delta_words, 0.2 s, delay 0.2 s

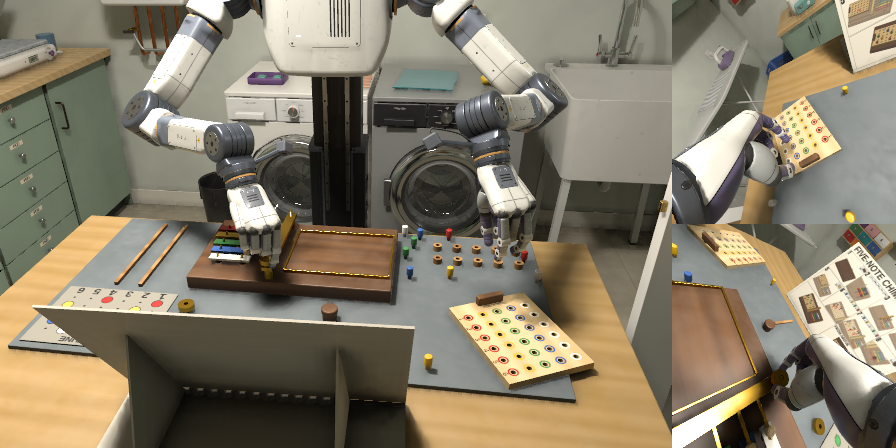R -137 557 894, 0 100 0, 48 0 -88, 12, tips 15 28 124, 16 64 126, 6 45 62, -10 42 56, -22 42 51. L 259 503 832, 0 100 1, -30 -1 95, 12, tips 11 -26 124, 21 -72 125, 6 -34 78, -12 -67 121, -18 -33 68. Base. Camera 1490, -1 48 88, 100 2 0

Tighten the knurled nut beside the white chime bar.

R right 1 cw 18 close 12t505531488i504470486m500500500r500500500l501499500 L away 1 close 1t500500500i500500500m500500500r500500499l500500500 B500500500
